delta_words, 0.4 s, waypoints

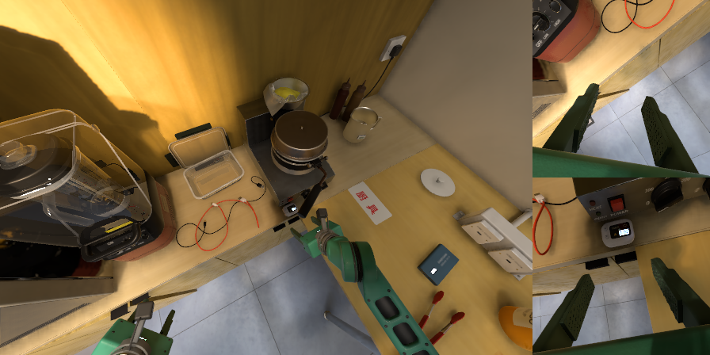R 131 629 154, -28 81 52, 88 0 47, 76. L -258 522 -72, -22 88 41, 85 38 -37, 56. Base. Camera 689, 0 88 48, 100 0 0

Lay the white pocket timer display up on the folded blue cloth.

R left 18 down 23 away 38 tipaway 3 cw 2 tipleft 2 L right 0 B500500500
